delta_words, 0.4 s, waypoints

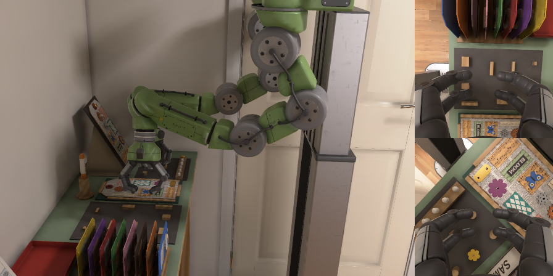R -168 695 1460, 22 95 -23, -73 0 -69, 30, tips 18 -24 130, 18 22 130, -18 23 130, -18 -22 130. L -168 623 1139, -1 95 -31, -100 0 4, 37, tips 18 27 130, 18 -26 131, -18 -26 131, -18 26 131. Base. Camera 727, 1 37 93, 100 -2 0

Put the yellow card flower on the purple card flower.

R left 20 down 3 away 64 tipaway 1 ccw 11 close 2t500502500i500499500m500499500r500501500 L right 0 tipaway 0 close 1t500499500i500500500m500499500r500501500 B500500500
